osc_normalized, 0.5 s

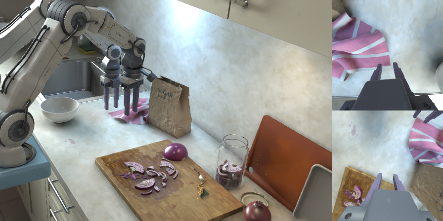R 730 -45 128, 0 0 -100, 94 34 0, 32. L 757 174 40, 1 0 -100, -100 -3 -1, 32. Camera 106 -1168 780, 51 73 -45, 84 -54 8

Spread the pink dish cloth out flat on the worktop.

[0.000, 0.000, 0.000, 0.000, 0.000, 0.000, 0.20, 0.006, 0.001, -0.110, -0.002, -0.001, -0.001, 0.31]
